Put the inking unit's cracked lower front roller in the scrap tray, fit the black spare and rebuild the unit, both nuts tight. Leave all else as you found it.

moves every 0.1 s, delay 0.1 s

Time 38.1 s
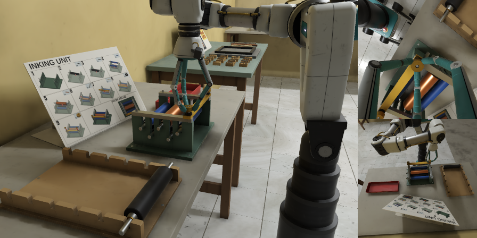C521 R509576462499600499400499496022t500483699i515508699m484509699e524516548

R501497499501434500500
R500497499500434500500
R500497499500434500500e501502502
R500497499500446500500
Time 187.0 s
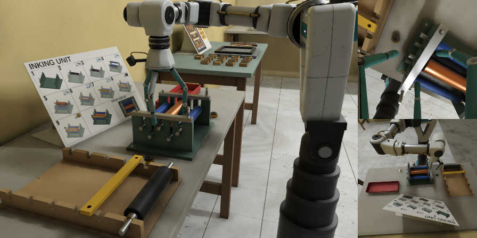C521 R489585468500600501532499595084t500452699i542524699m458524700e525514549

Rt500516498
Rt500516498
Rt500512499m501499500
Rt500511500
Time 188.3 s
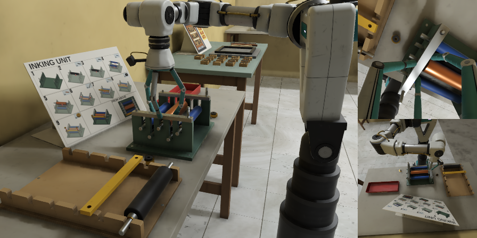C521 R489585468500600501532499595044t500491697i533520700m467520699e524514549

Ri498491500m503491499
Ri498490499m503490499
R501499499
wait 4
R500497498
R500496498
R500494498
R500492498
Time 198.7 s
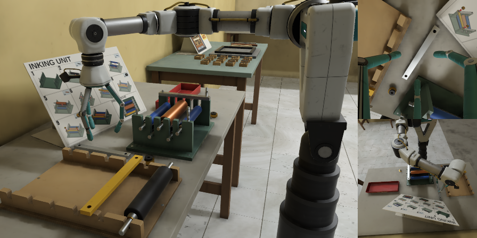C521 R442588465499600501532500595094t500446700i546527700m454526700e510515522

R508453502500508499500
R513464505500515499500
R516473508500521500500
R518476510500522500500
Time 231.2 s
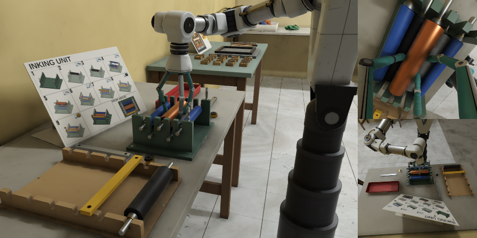C521 R501593494497600502595503467049t500462701i523514700m477514699e555524565

R500493499
R500491499
R501490499
R502491499
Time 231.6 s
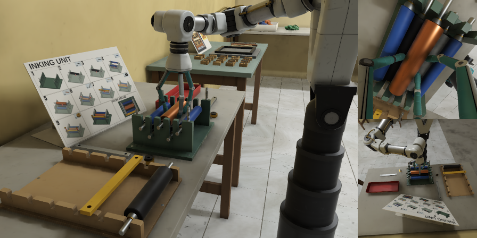C521 R501591494498600501595503467049t500462701i523514700m477514699e555524565

hold
hold
R501494499
hold
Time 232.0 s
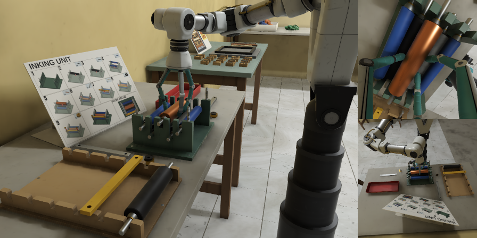C521 R501590494498600501595503467048t500462701i523514700m477514699e555523565

hold
R501494499
R501493498
R500494498i507505500m492506502
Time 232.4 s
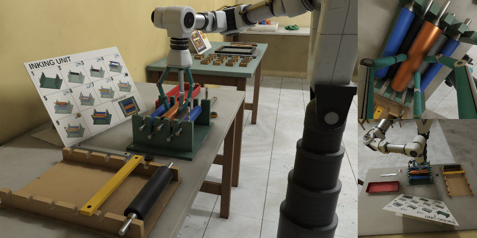C521 R501588494497600501594503467039t500468701i521510699m480509698e554523566

R500493498t500506499i509509501m488511503
R501492498t500505500m489511503
Rt500505500i501501500m499502500
Ri497497500m504496499
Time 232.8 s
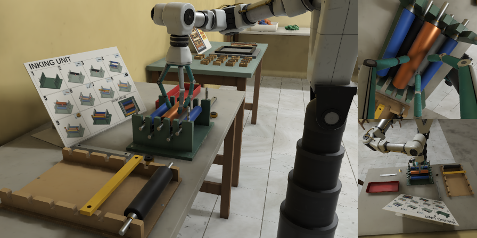C521 R501586494497600501594503467052t500474700i529518700m469520701e554522565

R501498499m505495499
Ri497498500
hold
hold
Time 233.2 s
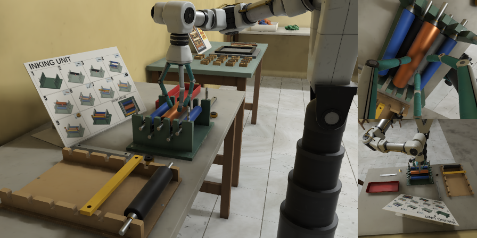C521 R501586494497600501594503467042t500476700i525515700m474515700e554522565

hold
hold
Rt500491500i510506500m490506500
Ri512507501m488507501
Rt500491500i512507501m488507501
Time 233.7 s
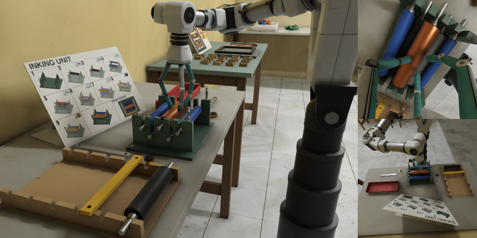C521 R501586494497600501594503467053t500471700i530517700m470517700e554522565

Rt500493500i511506500m489506500
Ri510506499m490506499
Rm493504499
hold
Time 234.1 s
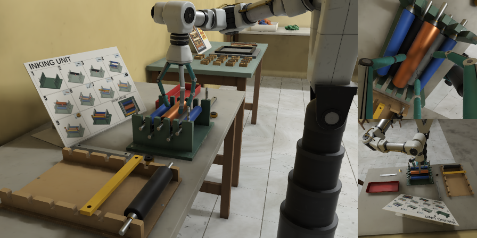C521 R501586494497600501594503467080t500463700i544526700m455526700e554522565

hold
hold
R497501500
R494503501
R495506501
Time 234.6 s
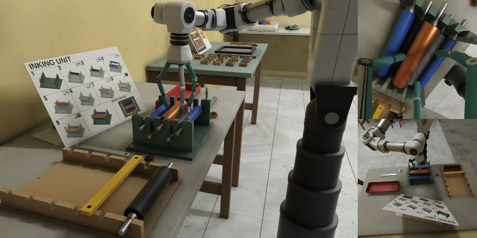C521 R500586494497600501594503467083t500462700i546527700m454527700e554522565

R498508499
R501509498
R502509498
R501508499
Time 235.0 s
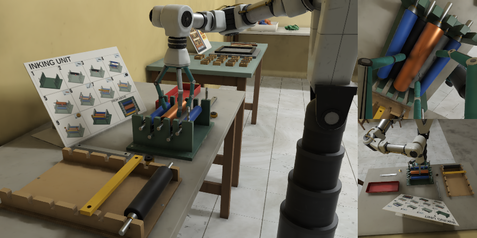C521 R499589495498600502595503467083t500462700i546527700m454527700e554523565

R501506500
R500504500
R500503500
R500503499
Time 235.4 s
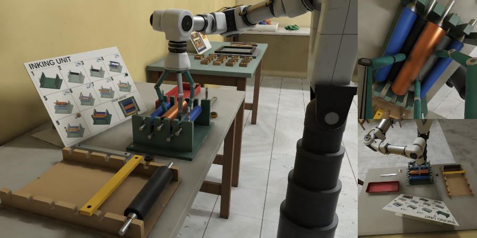C521 R499592495497600501594503467083t500462700i546527700m454527700e554524565

R500503499
R500503499
R501503499
R501502499
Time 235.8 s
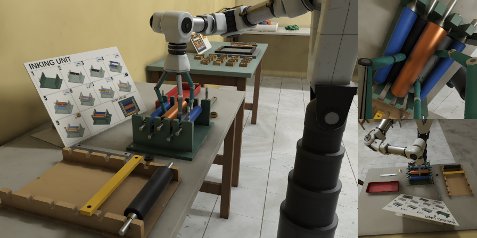C521 R499593495497600501595503467083t500462700i546527699m454527699e554525565

R501503499
Rm499501500
Ri501500501
hold
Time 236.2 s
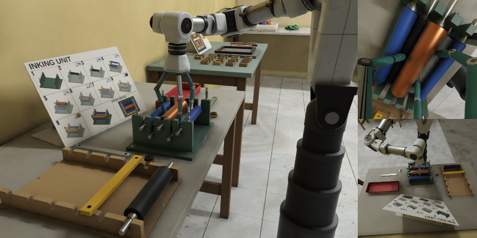C521 R499593495498600501595503467084t500462700i546527699m454527699e554525565

Ri501500502m499502501
hold
hold
Rt500514500i482489499m517489499
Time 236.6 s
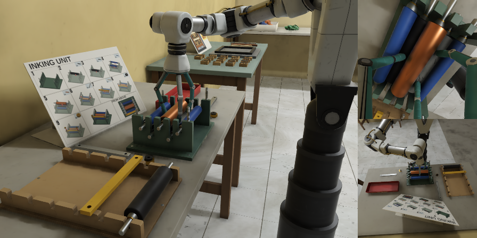C521 R499593495498600502594502467084t500462700i546528700m454528700e554525565

hold
Rt500514500m515491500
Rt500515499i502499501m497499501
Rt500516498i507500501m491500501
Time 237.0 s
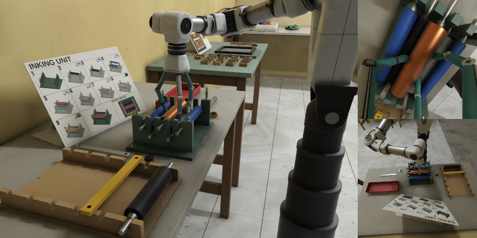C521 R499593495498600501594503467063t500470702i535522700m465522700e554525565

Ri510499501m487499501
hold
hold
hold
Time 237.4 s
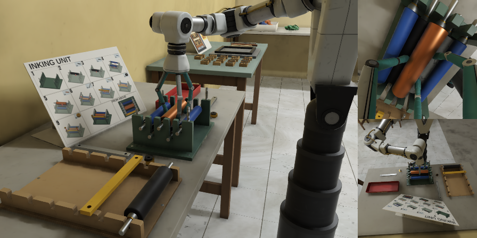C521 R499593495497600501594503467068t500472702i538524700m459524700e554525565

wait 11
R502502498
R502500499
R502499499
R503498499
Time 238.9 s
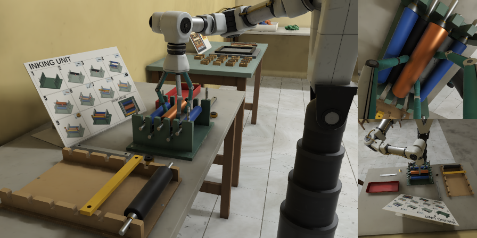C521 R499593495498600501594503467070t500472702i540524700m457524700e554525565

R503496498
R503495498i502496500
R503494498i494494500m500496500
R502493498i488492499m508494500
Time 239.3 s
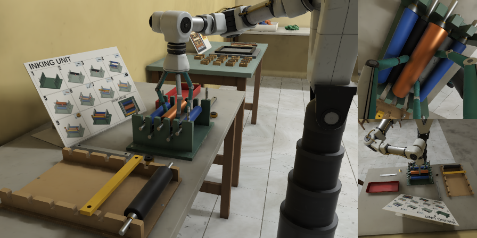C521 R499592495497600501594503467074t500472702i543524701m453524701e554524565

R502492498i485492498m513493499
R501492498i488491498m514492499
R501492498i492491499m507493500
R501493498
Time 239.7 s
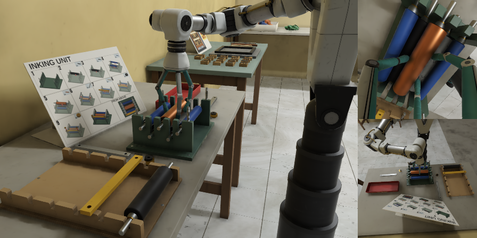C521 R499591495497600501594503467062t500472702i533523700m462523701e554524565

hold
hold
hold
Rt500489500i512507500m488507500
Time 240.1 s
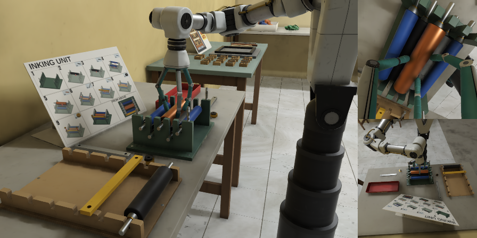C521 R499590495497600501594503467059t500473702i531522700m463522701e554523565

Rt500487499i520512500m480512499
Rt500487499i520512500m480512499
Rt500496499i514507499m491505499
Rt500505499i503499499m502498499
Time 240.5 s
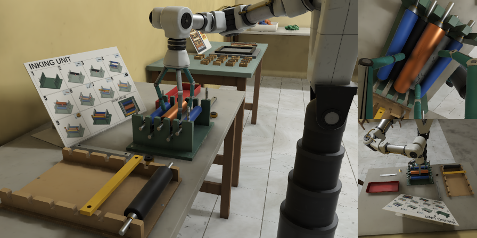C521 R499589495497600501595503467099t500460701i552533700m443534701e554523565

Rt500507499i499497499m506496499
Rt500506499i497496500
Rt500504499m503498500
hold
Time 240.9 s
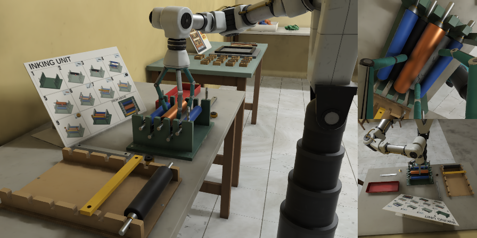C521 R499589495497600501595503467087t500468699i551529700m449529700e554523565

Rt500501500
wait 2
R500501499
R499503499
R499504499
R499504499
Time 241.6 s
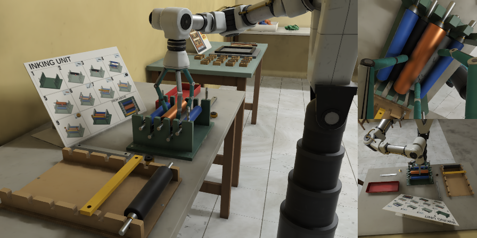C521 R498591495497600501594503467086t500469700i550529700m450529700e554524565

R500503499
R500503499
R501503499
hold
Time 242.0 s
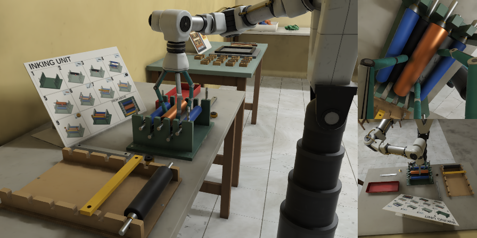C521 R498592495497600501594503467086t500469700i550529700m450529700e554524565

R501501499
hold
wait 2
Rt500503500i498499500m502499500
Rt500505500i496498500m504498500
